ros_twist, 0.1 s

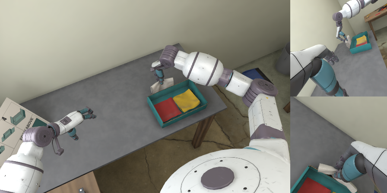R 765 -303 882, -30 3 -95, 95 -9 -30, 0, tips 22 48 154, 30 67 156, 6 63 154. L 681 190 973, 10 -24 -97, -37 89 -26, 111, tips 21 8 153, 30 -124 155, 6 -123 155. Base. Camera 112 144 2007, 46 -24 -85, -51 -86 -4

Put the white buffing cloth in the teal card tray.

right_twist: {linear: {x: -0.059, y: 0.007, z: -0.014}, angular: {x: -0.02, y: -0.12, z: -0.05}}
right_gripper: {position: 0.000}
right_thumb: {thumb_x: 0.000, thumb_y: 0.000, thumb_z: 0.000}
right_index: {index_x: 0.000, index_y: 0.000, index_z: 0.000}
right_middle: {middle_x: 0.000, middle_y: 0.000, middle_z: 0.000}
left_twist: {linear: {x: 0.000, y: 0.000, z: 0.000}, angular: {x: 0.00, y: 0.00, z: 0.00}}
left_gripper: {position: 0.111}
left_thumb: {thumb_x: 0.000, thumb_y: 0.000, thumb_z: 0.000}
left_index: {index_x: 0.000, index_y: 0.000, index_z: 0.000}
left_middle: {middle_x: 0.000, middle_y: 0.000, middle_z: 0.000}
cmd_vel: {linear: {x: 0.000, y: 0.000}, angular: {z: 0.00}}
